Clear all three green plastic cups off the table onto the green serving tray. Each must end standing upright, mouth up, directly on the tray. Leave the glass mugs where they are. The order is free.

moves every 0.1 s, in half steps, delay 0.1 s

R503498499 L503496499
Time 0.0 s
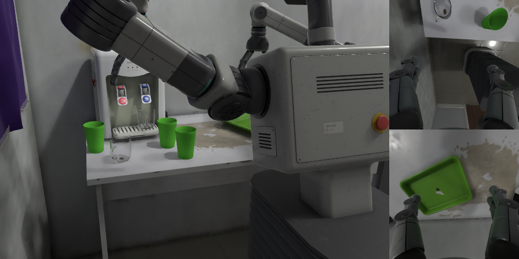C520 R562568604500600500404500471126t500425646i512574647m488574647e643548567 L459554498501600500596499529126t500575645i512426647m488426647e458507404

R491500488t500506500i500494500m500494500e496494501
R476504472502498501500t500512500i500489500m500489500e494484500
R458510453504494501500t500511500i500489500m500489500e492472497
R442514437506490502500t500503501i500498501m500498501e488454493 L501496496
R433518427508490503500t500513502i500491502m500491502e484444492
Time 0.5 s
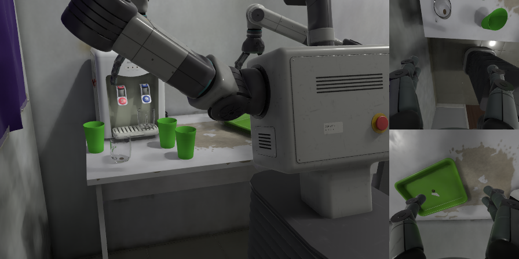C520 R554570596500600502405500468110t500436646i512563647m488563647e642542567 L458554498501600500596499529126t500575645i512426647m488426647e458507404

R429520421509488505500t500500499i500498499m500498499e473454492 L503498497
R432524422509486505500t500499498i500499498m500499498e463484495
R429524419509484505500t500501500i500500499m500500499e456500497
R430530417509484505500t500517501i500489501m500489501
R427530418511482506500t500499500i500501500m500501500
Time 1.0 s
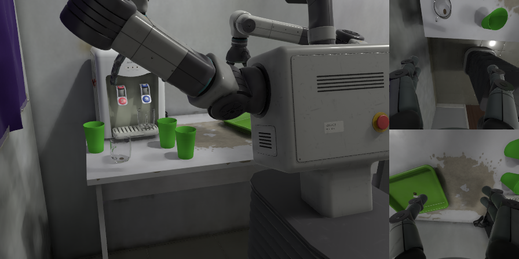C520 R535577576496599510410500457096t500444647i512557647m488557647e633537566 L459554498501600500596499529126t500575645i512426647m488426647e458507404

R425528420512482509500
R424530422512482509500
R426534422510482508500t500496499e436508488
R429538421510480508500
R432538424510482508500
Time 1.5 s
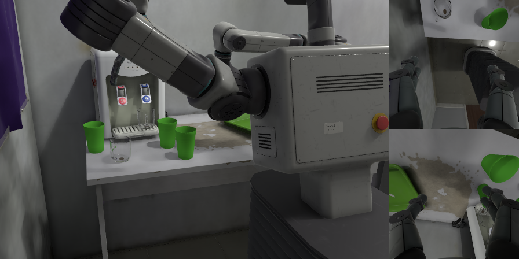C520 R513587555486597519419500441105t500438646i512561647m488561647e617539563 L458554498501600500596499529126t500575645i512426647m488426647e458507404

R432540422510482508500e435530481
R435538426509484510500e435532479
R442534430507488509500
R452530440504490506500
R462524452503492503500
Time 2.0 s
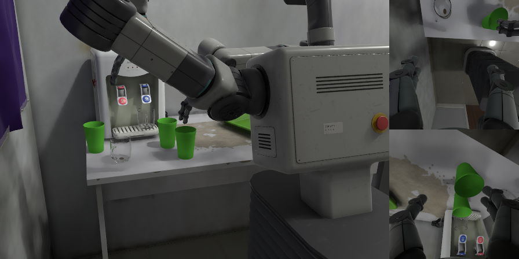C520 R498596539479595523426500433105t500438646i512561647m488561647e602544558 L458554498501600500596499529126t500575645i512426647m488426647e458507404

R477518468503496503500
hold
hold
hold
hold
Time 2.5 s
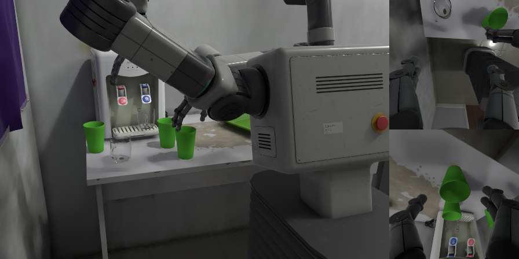C520 R495599535477594524427500431105t500438646i512561647m488561647e598546556 L459554498501600500596499529126t500575645i512426647m488426647e458507404

hold
hold
R503494497
hold
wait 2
R501516498
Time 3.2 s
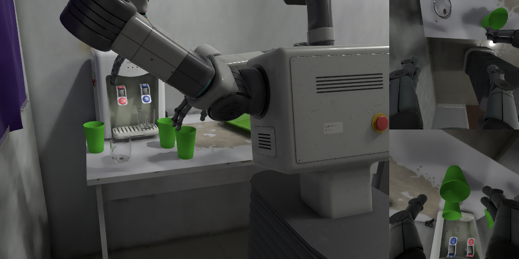C520 R495598535477594524427500431105t500438646i512561647m488561647e598545556 L458554498501600500596499529126t500575645i512426647m488426647e458507404

R496534499
R493550502
R491550507
R493546508
R495532509
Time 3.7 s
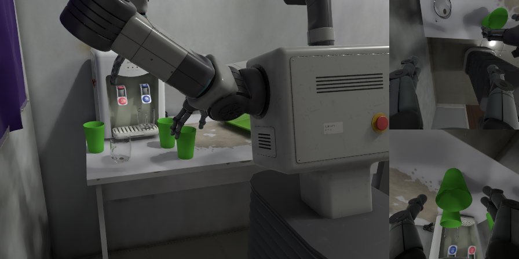C520 R493609536478594524427500431105t500438646i512561647m488561647e597551555 L458554498501600500596499529126t500575645i512426647m488426647e458507404

R499518504
hold
hold
R503496499t500503500i500498500m500498500
Rt500509500i500492500m500492500
Rt500512500i500489500m500489500
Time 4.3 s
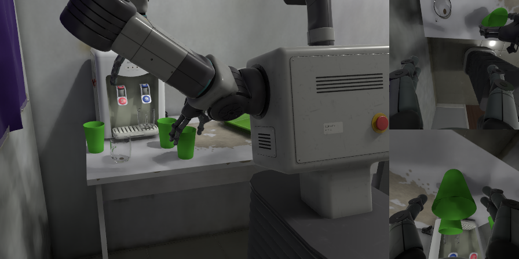C520 R492612537477594524427500431099t500441646i512558647m488558647e597552555 L458554498501600500596499529126t500575645i512426647m488426647e458507404

Ri500489500m500489500
Rt500506500i500488500m500488500
Rt500504500i500488500m500488500
Rt500505500i500488500m500488500
Rt500507500i500489500m500489500
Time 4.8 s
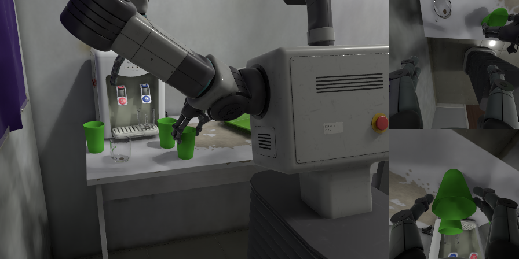C520 R492612537477594524427500431070t500453646i512540647m488540647e597552555 L458554498501600500596499529126t500575645i512426647m488426647e458507404

Rt500508500i500495500m500495500
Rt500498500i500500499m500499500
Rt500503500i500497499m500494499
Rt500509499i500492499m500489498
R503494499t500515499i500489499m500488498
R502482501e499488497
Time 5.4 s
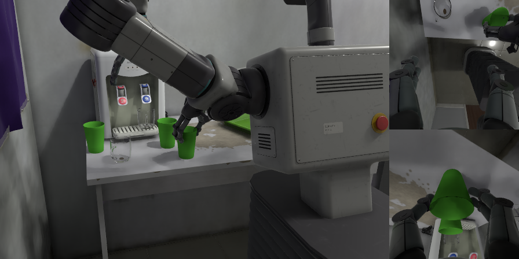C520 R492612537477594524427500431062t500455646i512533646m488536646e597552555 L458554498501600500596499529126t500575645i512426647m488426647e458507404

R501466504t500517498i500489498m500485498e499480497
R502450511i500488498
R505444517
R507450528
R506458536500498500500
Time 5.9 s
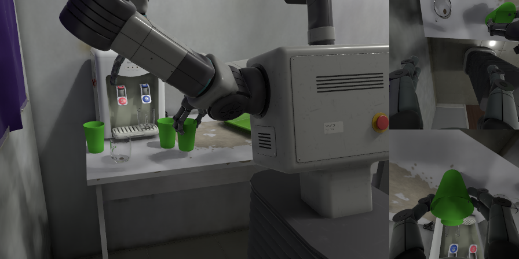C520 R493603540477594524427500431060t500457646i512532646m488535647e598547556 L458554498501600500596499529126t500575645i512426647m488426647e458507404

R508476526
R505488510500500500500
hold
hold
hold
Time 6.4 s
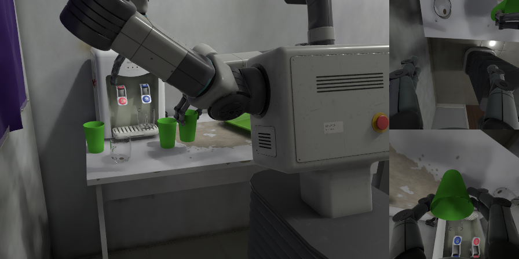C520 R493599544477595524428500431060t500457646i512532646m488535647e600546557 L458554498501600500596499529126t500575645i512426647m488426647e458507404

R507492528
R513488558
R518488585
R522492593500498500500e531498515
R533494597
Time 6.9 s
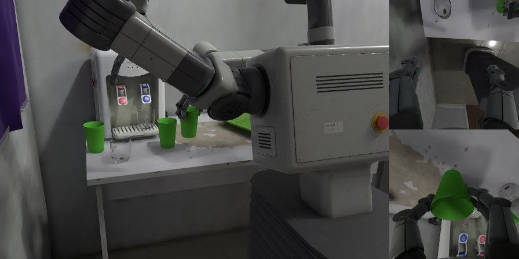C520 R495598557478595523428500431060t500457646i512532646m488535647e605546559 L459554498501600500596499529126t500575645i512426647m488426647e458507404

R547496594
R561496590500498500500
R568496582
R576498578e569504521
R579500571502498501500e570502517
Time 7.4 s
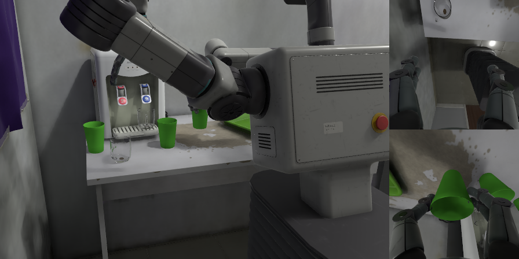C520 R511597582477595523429500430044t500465645i512525645m488528646e621547565 L459554498501600500596499529126t500575645i512426647m488426647e458507404

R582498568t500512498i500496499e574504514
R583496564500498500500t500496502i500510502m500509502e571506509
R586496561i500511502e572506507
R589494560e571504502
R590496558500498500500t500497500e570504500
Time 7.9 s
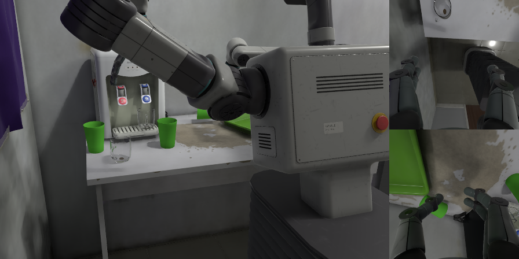C520 R530597598477594523430500429045t500468646i512530646m488530647e641548568 L459554498501600500596499529126t500575645i512426647m488426647e458507404

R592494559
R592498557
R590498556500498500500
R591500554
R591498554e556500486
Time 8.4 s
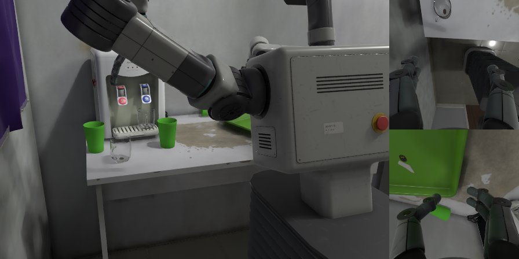C520 R553597613476594522431500427049t500466645i512532646m488532647e660550566 L459554498501600500596499529126t500575645i512426647m488426647e458507404

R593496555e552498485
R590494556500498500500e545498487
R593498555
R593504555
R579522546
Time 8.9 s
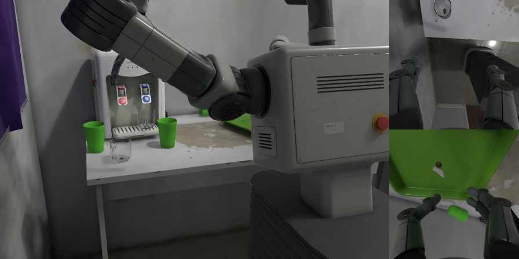C520 R576598627476594522432500427049t500466645i512532646m488532647e673550561 L459554498501600500596499529126t500575645i512426647m488426647e458507404

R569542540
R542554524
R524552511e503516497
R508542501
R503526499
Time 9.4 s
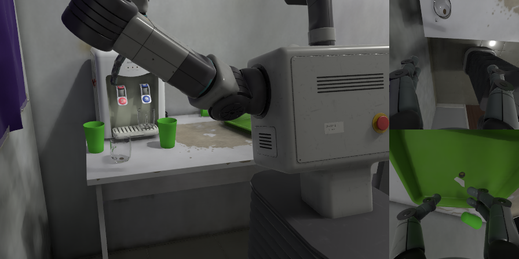C520 R589609635476595522432500427049t500466645i512532646m488532647e677554559 L459554498501600500596499529126t500575645i512426647m488426647e458507404

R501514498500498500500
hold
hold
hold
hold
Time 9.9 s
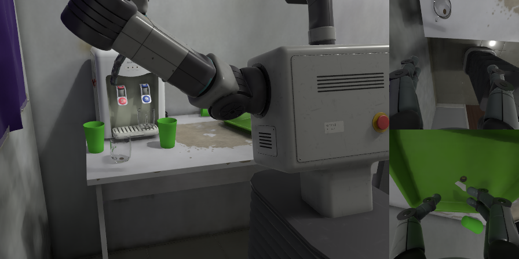C520 R588612635476595522433500426049t500466645i512532646m488532647e677555559 L459554498501600500596499529126t500575645i512426647m488426647e458507404

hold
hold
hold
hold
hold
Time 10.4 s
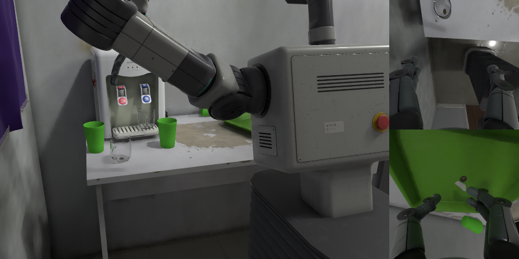C520 R588612635476595522433500426049t500466645i512532646m488532647e677555559 L459554498501600500596499529126t500575645i512426647m488426647e458507404

hold
R503476499t500498500i500503500m500503500 L509514510504496495500t500497500i500503500m500503500
R504450499t500492500i500509500m500509500 L516534525509492486500t500492500i500509500m500509500
R507424498t500487500i500514500m500514500 L524554539514490479500t500488500i500512500m500512500
R511408498t500483500i500517500m500517500 L531564550517488476500t500489500i500511500m500511500
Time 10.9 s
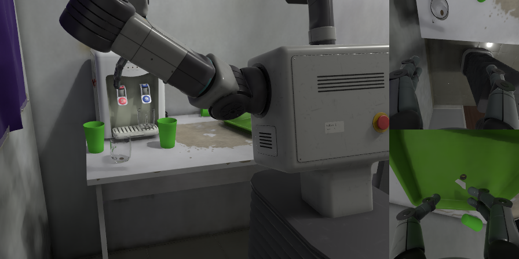C520 R589606635476594522433500426059t500461645i512537646m488537647e678553559 L461559502507600504595492532119t500569646i512433647m488433647e454510406

R525396496t500482500i500518500m500518500e508460496 L538568559518484473500t500492500i500511500m500511500
R539394493t500484500i500516500m500516500 L542564560519484471500t500494500i500511500m500511500
R553404489t500490500 L546560561519484471500t500495500i500510500m500510500
R564410487500500500500 L549556565519482471500t500494500i500504500m500504500
R576422485 L553552566517482470500t500493500i500503500m500503500
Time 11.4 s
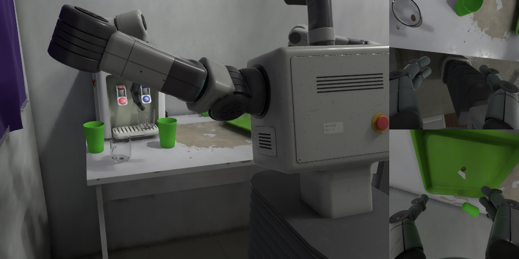C520 R598581634475594522433500426104t500439646i512560647m488560647e684544556 L471576518529593521584464541090t500557646i512449647m488449647e445522412

R584430486 L556546567515482469500t500497501i500506500m500506500
R592440487e541484470 L561542571513480469500t500502500i500501500m500501500e459566553
R596446488e541486468 L563538574513480471500t500498499
R590452488e536490471 L562528569511482474500t500491499i500505500m500505500
R581458487e528496476 L557524565509482476500t500498500i500499500m500499500
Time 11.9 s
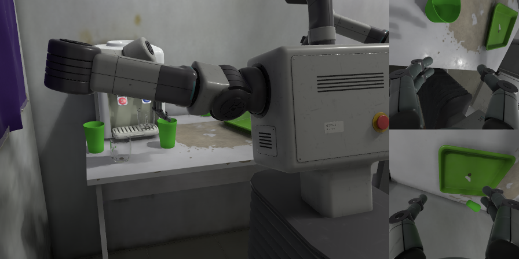C520 R620565630475594522433500426105t500438646i512561647m488561647e696541547 L487588537548579538563439548083t500552646i512452647m488452647e435542425

R572456488 L553512566508482477500t500500499e487672570
R575456487 L560510570506480477500t500502500e504656584
R573462486 L571502581504480478500e515632601
R561466490 L571492585503480480500e523604608
R543474492 L568482588502480482500e529576608
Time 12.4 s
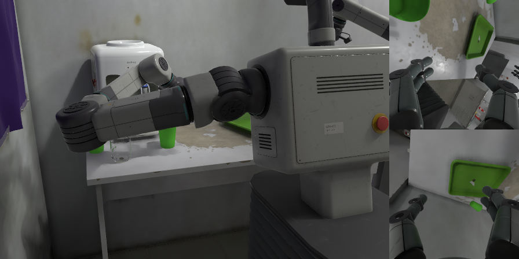C520 R639555628476594522433500426105t500438646i512561647m488561647e702540540 L503590557556566550541426553082t500550646i512451647m488451647e436578447

R521490495 L560480586499480485500
L555470590497478486500
L545470588495478490500
L541468593494478494500
L534468595492478497500
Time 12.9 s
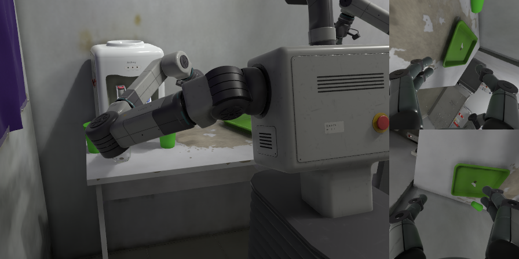C520 R643553627476594522433500426105t500438646i512561647m488561647e703540540 L517584581554561558521423561082t500550646i512451647m488451647e445586475

L530466600492476499500
L520466603491476501500
L512470602490476505500
L505470604489476507500
L498472606490476509500
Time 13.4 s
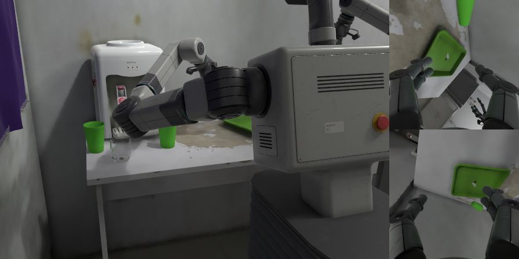C520 R643553627476594522433500426105t500438646i512561647m488561647e703540540 L524577608541567562508430570082t500550646i512451647m488451647e458578501

L491474607491474512500
L485478605491474514500
L478482596491476514500
L473488586493480514500
L474494571495484513500
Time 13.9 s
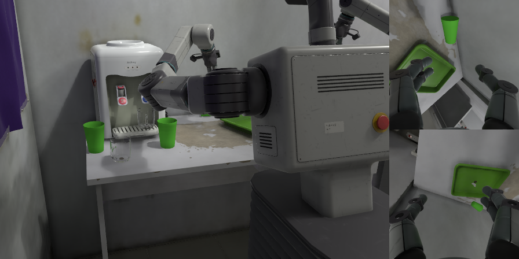C520 R643553627476594522433500426105t500438646i512561647m488561647e703540540 L521572635521576562500437578082t500550646i512451647m488451647e476561520

L479498548497488509500
L486498521
hold
L493498495
hold
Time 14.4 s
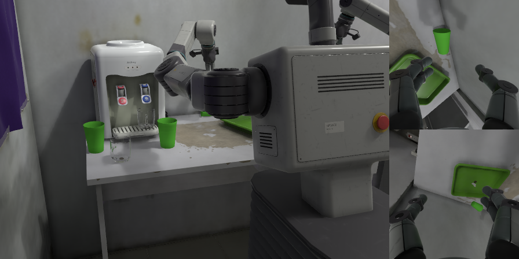C520 R643553627476594522433500426105t500438646i512561647m488561647e703540540 L518572644513578561498439579082t500550646i512451647m488451647e482556523

hold
hold
L498496495
R497496497 L496494492
hold
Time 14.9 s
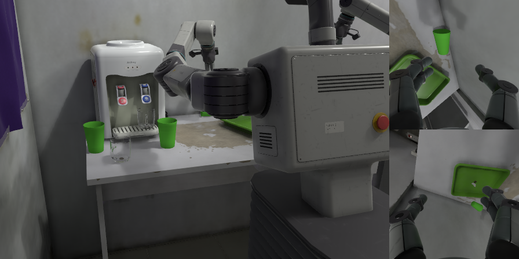C520 R643553627476594522433500426105t500438646i512561647m488561647e703540540 L517572644513578561498439579082t500550646i512451647m488451647e482556523

hold
L499498497
hold
Le505490504
Le498476499
Le494466498
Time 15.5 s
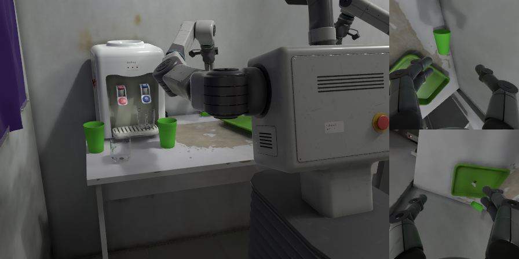C520 R643553627476594522433500426105t500438646i512561647m488561647e703540540 L517572644513578561498439579082t500550646i512451647m488451647e481554522

Le496464499
Le498466499
Le501466498
Le503466499
Le503466499
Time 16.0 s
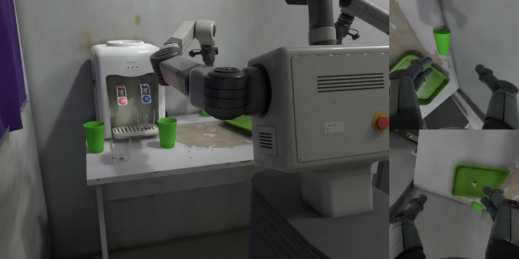C520 R643553627476594522433500426105t500438646i512561647m488561647e703540540 L517572644512578561498439579082t500550646i512451647m488451647e478545521

L499496496e504468499
Le508478501
hold
hold
hold
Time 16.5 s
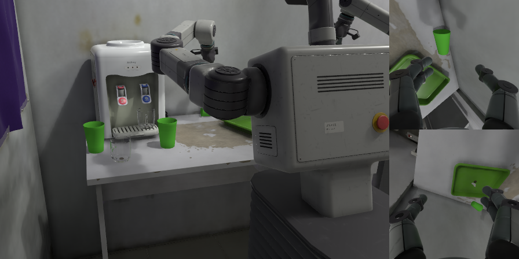C520 R643553627476594522433500426105t500438646i512561647m488561647e703540540 L517572644513578561498438579082t500550646i512451647m488451647e478539520

hold
hold
R498502499e491512514 L501504496
R497516503e487540523 L501522498
R496538505498500499500e483572534 L500544500498500499500e496550518
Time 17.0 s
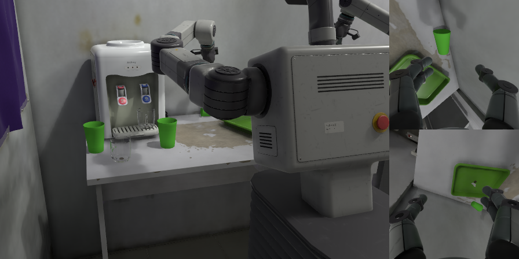C520 R643554627476594522433500426105t500438646i512561647m488561647e702543541 L518573644513578561498438579082t500550646i512451647m488451647e477542520

R496552505e485590535 L497554503e489562519
R497560501498500499500e488596532 L498560499498500499500e484572520
R499552497e489590530 L499554497e482570519
R498540495e489580530 L499540496e482562519
R499538496e487576529 L498538495e482562519
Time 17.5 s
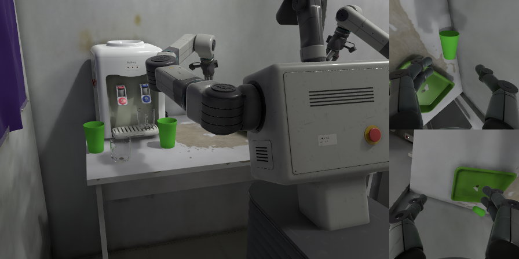C520 R642569629476595520433499426105t500438646i512561647m488561647e701566548 L518589645513579560498440580082t500550646i512451647m488451647e471558524

R499538496e487576531 L499540496e484564520
R499538497e487576531 L501538498e486564521
R499536496e486576533 L499536497e486564521
R499534496e483576534 L499532496e486564522
R498530493e486572533 L500526494e484566522
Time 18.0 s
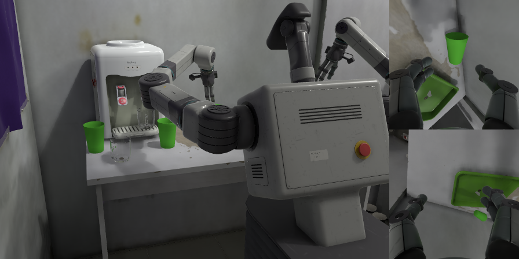C520 R642580629476595521433499426105t500438646i512561647m488561647e699585554 L518600645513579560498440580082t500550646i512451647m488451647e465574528

R498520493502500501500e488560532 L500516494502500501500e486564522
R501502492e493534521 L501500492502500501500e494546517
R502490490 L501486492
R502486490502500501500 L501480492503500499500
hold
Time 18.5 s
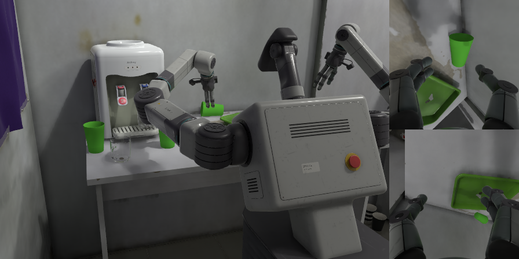C520 R643582627475594522433500426105t500438646i512561647m488561647e699592557 L518600643513578562498438579082t500550646i512451647m488451647e462581530

R497506501
L497508503
R497500501 L499508508497500501500t500499500
L501514520494498500500t500493500i500504500m500504500
L503524533492498499500t500498500i500501500m500501500
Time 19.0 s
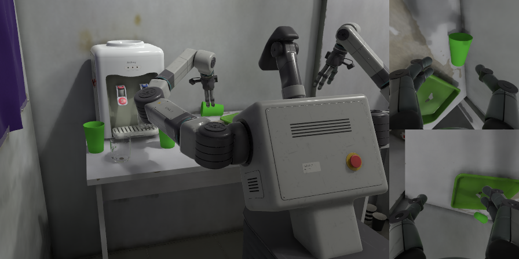C520 R642583628476594522433500426105t500438646i512561647m488561647e699593557 L518603645512579560498439580081t500549646i512451647m488451647e465582532

L503532546487496500500t500497500i500502500m500502500
L504536555487496500500t500489499i500508499m500508499
L506534553489498500500t500501500i500501500m500501500
L503538546494498500500t500494500i500507500m500507500
L503544537t500506500i500497500m500497500
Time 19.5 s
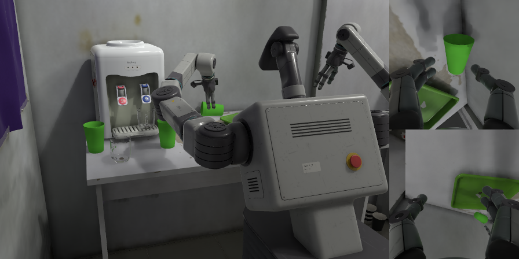C520 R643583628476594522432500426105t500438646i512561647m488561647e699593557 L519612658512585552496448585069t500542646i512456647m488456647e482583541

L503546527
L503540520
L502526513
L501518509
L501512504
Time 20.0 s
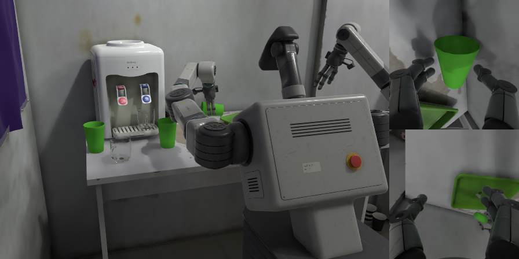C520 R643583628476594522433500426105t500438646i512561647m488561647e699593557 L520622665511585552495449586075t500547645i512454646m488454646e489586544

L499512504
L499508502
L501502498500500500500
hold
hold
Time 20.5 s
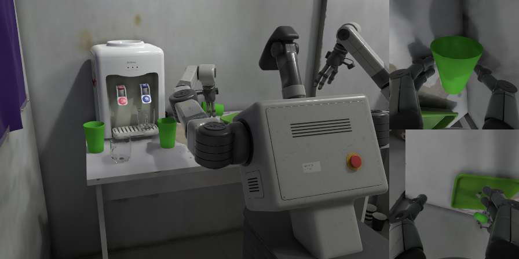C520 R643583627476594522433500426105t500438646i512561647m488561647e699593557 L520624666511585551495449586074t500547645i512455646m488454646e491586544

Lt500495500i500505500m500505500
Lt500489500i500511500m500511500
Lt500488500i500511500m500512500
Lt500496500i500503500m500503500
Lt500491499i500507500m500504500
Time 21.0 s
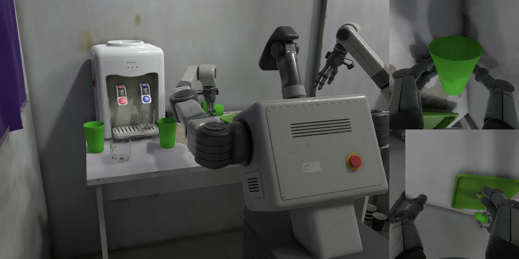C520 R643583628476594522433500426105t500438646i512561647m488561647e699593557 L520624666511585551495449586062t500541646i512461646m488462647e491587544

Lt500484497i500512498m500509498
L499490491t500483497i500514498m500511498
L499476485t500481496i500517497m500514498
L500456477
L502442471
L503438469
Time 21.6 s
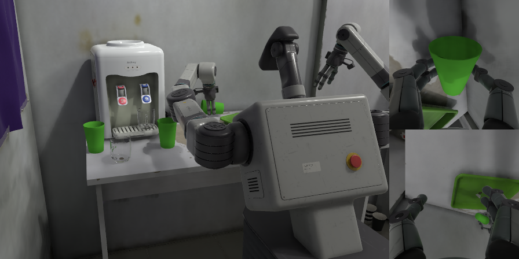C520 R643583628476594522433500426105t500438646i512561647m488561647e699593557 L520617663511585552495448586058t500538645i512462646m488464646e487584543

L505440468
L503454474
L501476485
hold
hold
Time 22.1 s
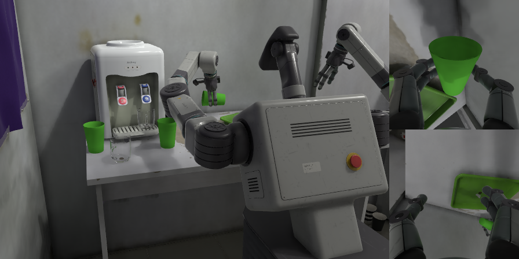C520 R643583628476594522432500426105t500438646i512561647m488561647e699593557 L521608658511585552495448586058t500538645i512462646m488464646e483580541

hold
L512484483505506510500
L526474469511514523500
L537468462515518529500
L540472466513520528500
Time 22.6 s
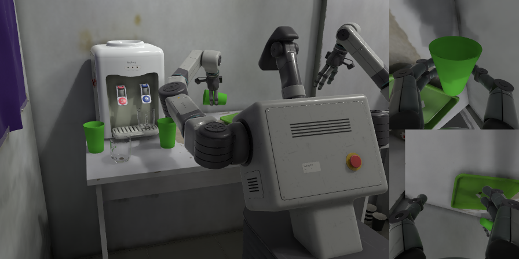C520 R643583628476594522433500426105t500438646i512561647m488561647e699593557 L525606655506583555506445583058t500538645i512462646m488464646e480578540

L544476471513520528500
L547480477514520531500
L551484482514518531500
L557486484513518530500
L557490489513520528500
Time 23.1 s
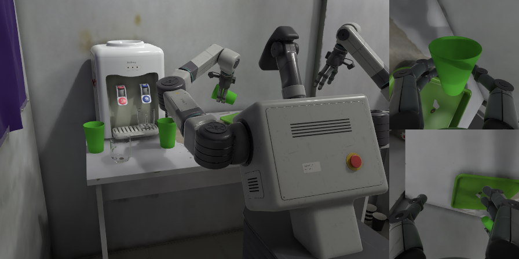C520 R643583628476594522433500426105t500438646i512561647m488561647e699593557 L537601650495575565535440572058t500538645i512462646m488464646e482573539

L557496491515520529500
L555498494515518529500
L560496494515518529500
L557494495513518528500
L555494494515520529500
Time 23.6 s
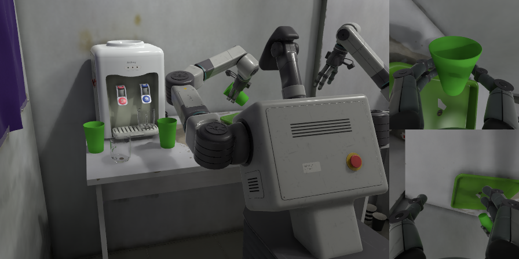C520 R643583628476594522433500426105t500438646i512561647m488561647e699593557 L553600649488563577564445555058t500538645i512462646m488464646e489569541

L558496493515520529500
L555494494515520529500
L557494495514520531500
L556494497515518529500
L556496497515518529500
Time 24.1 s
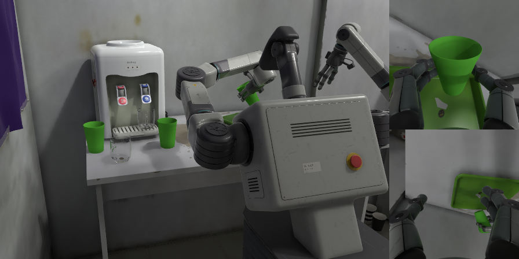C520 R643583628476594522433500426105t500438646i512561647m488561647e699593557 L566599648488551585583458537058t500538645i512462646m488464646e498566542

L557496495515520529500
L555500494515520529500
L553504496515518529500
L548514496515518529500
L544524495515520529500
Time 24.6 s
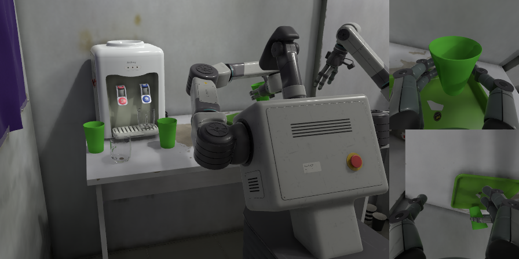C520 R643583628476594522433500426105t500438646i512561647m488561647e699593557 L581600648491536593596478517058t500538645i512462646m488464646e508564543

L534536495513520528500
L523546496513518528500
L512554496510512520500
L505556498506508513500
L501546498
